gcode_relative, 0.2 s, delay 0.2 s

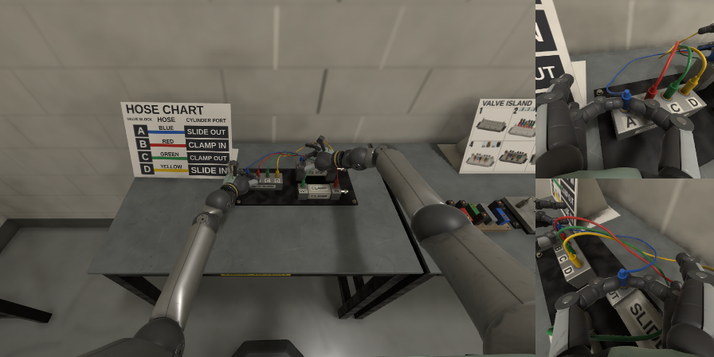R 774 -153 90, 50 70 -52, 82 -57 2, 6, tips 0 -14 130, 23 78 145, 0 9 132, -23 78 145. L 732 60 70, 86 -32 -38, -36 -93 -1, 5, tips 0 13 129, 23 -78 145, 0 -9 131, -23 -78 145. Base. Camera 136 -4 721, 66 -2 -75, -3 -100 0

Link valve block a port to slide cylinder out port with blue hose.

T1 G91 G1 X0.0 Y0.0 Z0.0 A0.0 B0.0 C0.0 S0.0
T1 M100 (thumb) 0.0 1.4 -1.5
T1 M100 (middle) 0.0 -1.3 -0.6
T1 M100 (ring) 0.0 -0.8 0.9
T2 G91 G1 X0.0 Y0.0 Z0.0 A0.0 B0.0 C0.0 S0.0
